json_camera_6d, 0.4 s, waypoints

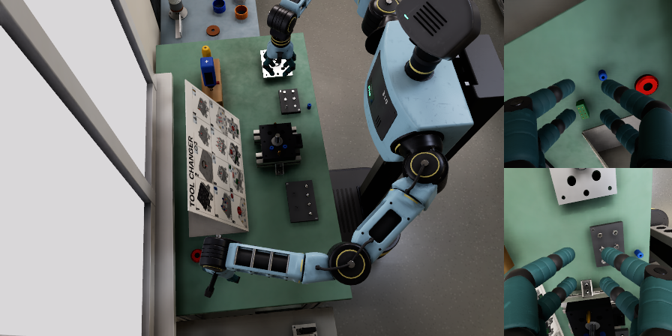R 91 -338 1363, 2 41 91, 100 6 -5, 26, tips 19 -21 131, 19 21 131, -19 21 131, -19 -21 131. L -78 289 1145, 4 40 92, -94 -30 17, 26, tips 19 21 131, 19 -21 131, -19 -21 131, -19 22 131. Base. Camera 2106, -2 -41 -91
{"right": {"position": [0.091, -0.338, 1.363], "rotation": [0.079, -0.909, 0.409, 0.997, 0.063, -0.051], "gripper": 0.026, "thumb": [0.019, -0.021, 0.131], "index": [0.019, 0.021, 0.131], "middle": [-0.019, 0.021, 0.131], "ring": [-0.019, -0.021, 0.131]}, "left": {"position": [-0.078, 0.289, 1.145], "rotation": [-0.340, 0.868, -0.362, -0.940, -0.299, 0.166], "gripper": 0.026, "thumb": [0.019, 0.021, 0.131], "index": [0.019, -0.021, 0.131], "middle": [-0.019, -0.021, 0.131], "ring": [-0.019, 0.022, 0.131]}, "base": [0.000, 0.000, 0.000]}

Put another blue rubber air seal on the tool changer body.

{"right": {"position": [0.091, -0.338, 1.363], "rotation": [0.079, -0.909, 0.410, 0.997, 0.063, -0.051], "gripper": 0.026, "thumb": [0.019, -0.021, 0.132], "index": [0.019, 0.022, 0.131], "middle": [-0.019, 0.021, 0.131], "ring": [-0.019, -0.020, 0.131]}, "left": {"position": [-0.108, 0.320, 1.195], "rotation": [-0.344, 0.860, -0.376, -0.939, -0.306, 0.160], "gripper": 0.026, "thumb": [0.019, 0.021, 0.131], "index": [0.019, -0.021, 0.131], "middle": [-0.019, -0.021, 0.131], "ring": [-0.019, 0.021, 0.131]}, "base": [0.000, 0.000, 0.000]}
